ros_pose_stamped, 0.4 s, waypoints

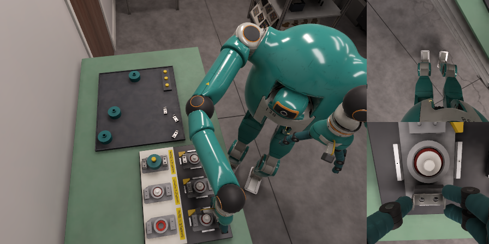R 580 -61 62, 0 -1 -100, -78 -63 1, 31, tips 0 -25 146, 12 23 147, -12 25 146. L 363 85 307, 0 0 -100, 0 -100 0, 126, tips 0 75 145, 12 -74 147, -12 -74 147. Base. Camera 779 -90 916, -47 -26 -85, -49 87 1
right_pose: {position: {x: 0.5801, y: -0.0607, z: 0.0621}, orientation: {x: 0.903, y: -0.430, z: 0.001, w: 0.004}}
right_gripper: {position: 0.0314}
right_thumb: {thumb_x: 0.0000, thumb_y: -0.0247, thumb_z: 0.1456}
right_index: {index_x: 0.0115, index_y: 0.0228, index_z: 0.1466}
right_middle: {middle_x: -0.0115, middle_y: 0.0247, middle_z: 0.1464}
left_pose: {position: {x: 0.3627, y: 0.0850, z: 0.3070}, orientation: {x: -1.000, y: 0.000, z: -0.001, w: 0.001}}
left_gripper: {position: 0.1261}
left_thumb: {thumb_x: 0.0000, thumb_y: 0.0751, thumb_z: 0.1454}
left_index: {index_x: 0.0115, index_y: -0.0740, index_z: 0.1466}
left_middle: {middle_x: -0.0115, middle_y: -0.0740, middle_z: 0.1466}
base: {forward: 0.0000, left: 0.0000, turn_left: 0.000}

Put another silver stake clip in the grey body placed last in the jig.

right_pose: {position: {x: 0.5801, y: -0.0607, z: 0.0540}, orientation: {x: 0.903, y: -0.430, z: 0.001, w: 0.005}}
right_gripper: {position: 0.0163}
right_thumb: {thumb_x: 0.0000, thumb_y: -0.0221, thumb_z: 0.1450}
right_index: {index_x: 0.0115, index_y: 0.0213, index_z: 0.1461}
right_middle: {middle_x: -0.0115, middle_y: 0.0236, middle_z: 0.1457}
left_pose: {position: {x: 0.3626, y: 0.0849, z: 0.3070}, orientation: {x: -1.000, y: 0.000, z: -0.001, w: 0.001}}
